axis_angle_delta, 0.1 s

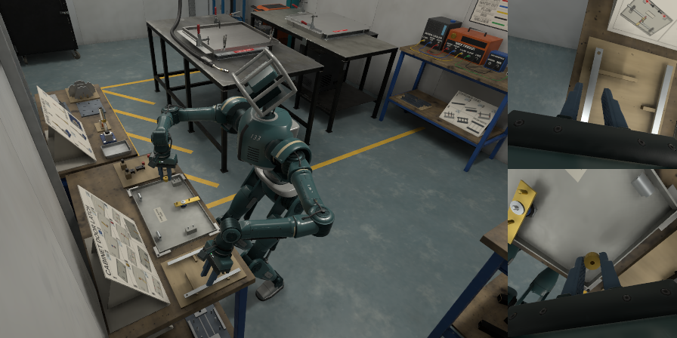R 456 -142 78, 0 0 -100, 79 -61 0, 24. L 534 408 67, 41 -1 -91, -2 -100 0, 31. Base. Camera 813 1014 1055, -46 -64 -62, -83 55 5

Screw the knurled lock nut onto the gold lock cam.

right position: -0.4 3.2 0.0; rotation: 0.00 0.00 1.00 8.5; gripper: 0.1
base: 0.0 0.0 0.0
